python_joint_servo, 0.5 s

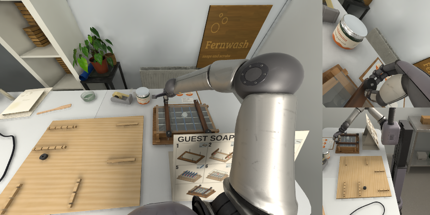R joints 137 13 24 97 98 26 -108, 584 -83 102, 0 0 -100, 100 0 0, 18, tips 12 23 104, 21 55 105, 5 54 105, -8 35 48. Torso joints 842. Base. Head -6 49. Camera 129 -10 562, 66 -6 -75, -10 -100 0
arm.servo_j([2.387, 0.232, 0.418, 1.690, 1.710, 0.458, -1.876])
arm.gripper.move(0.018)
arm.move_thumb(0.012, 0.023, 0.104)
arm.move_index(0.021, 0.055, 0.105)
arm.move_middle(0.005, 0.054, 0.105)
arm.move_ring(-0.008, 0.035, 0.048)
torso.move(0.842)
base.move(0.000, 0.000, 0.000)
head.move(-0.098, 0.850)

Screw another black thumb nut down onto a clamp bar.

arm.servo_j([2.247, -0.117, 0.390, 1.301, 2.141, 1.148, -1.139])
arm.gripper.move(0.004)
arm.move_thumb(0.017, 0.051, 0.092)
arm.move_index(0.018, 0.039, 0.099)
arm.move_middle(0.005, 0.040, 0.099)
torso.move(0.843)
